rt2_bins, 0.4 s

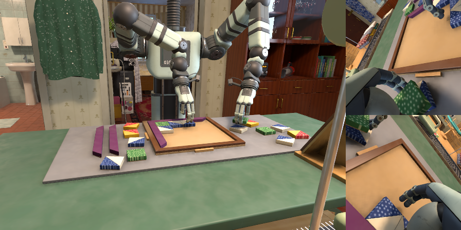R 412 5 54, -14 0 -99, 98 11 -14, 59, tips 13 3 104, 20 75 105, 5 75 105, -9 34 55. L 467 202 51, 0 0 -100, -83 56 0, 45, tips 13 -10 104, 21 -68 105, 6 -68 105, -8 -36 47. Base. Camera 1229 -171 297, -95 14 -28, 14 99 1

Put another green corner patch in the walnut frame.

0 149 68 127 129 106 131 68 128 128 128 128 128 128 128 128 128 128 128 128 123 85 129 129 128 185 160 128 128 128 128 128 128 128 128 128 128 128 128 128 128 128
